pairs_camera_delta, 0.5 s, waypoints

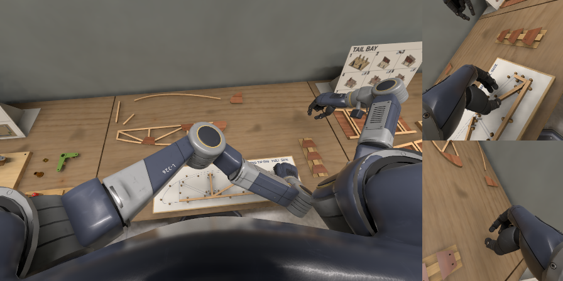R 460 -114 697, 0 45 89, -71 -62 32, 6, tips 15 32 124, 16 62 126, 6 44 75, -10 40 66, -21 39 60. L 294 159 650, 0 42 91, -39 83 -39, 19, tips 15 -29 125, 23 -64 126, 7 -64 126, -10 -40 66, -21 -39 59. Base. Head -6 63. Camera 717, 0 -45 -89

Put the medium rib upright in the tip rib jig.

R: position x=-1 y=-1 z=+0 grip=-1 thumb thumb_x=+0 thumb_y=+0 thumb_z=+0 index index_x=+0 index_y=-1 index_z=+0 middle middle_x=+0 middle_y=+0 middle_z=+0 ring ring_x=+0 ring_y=+0 ring_z=+0 little little_x=+0 little_y=+0 little_z=+0 | L: position x=-84 y=-47 z=-5 rotation rx=-0.2 ry=-3.9 rz=-8.3 grip=+1 thumb thumb_x=+0 thumb_y=+0 thumb_z=+0 index index_x=+0 index_y=+0 index_z=+0 middle middle_x=+0 middle_y=+0 middle_z=+0 ring ring_x=+0 ring_y=+0 ring_z=+0 little little_x=+0 little_y=+0 little_z=+0 | base forward=+0 left=+0 turn_left=+0.0
